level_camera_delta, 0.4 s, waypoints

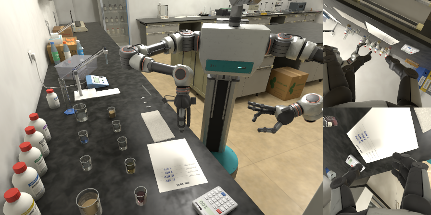R 92 540 738, 1 93 -37, 19 36 91, 72, tips 0 -46 145, 23 44 147, 0 44 147, -23 44 147. L 433 531 739, -91 42 -4, 23 43 -87, 34, tips 0 30 145, 23 -100 131, 0 -22 147, -23 -100 131. Base. Camera 706, 0 51 86, 100 1 0

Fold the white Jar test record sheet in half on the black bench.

R460530530492459508502t500499500i500501500m500501500r500501500 L460520490556462526487t500493499i500498498m500504499r500498498 B500500500
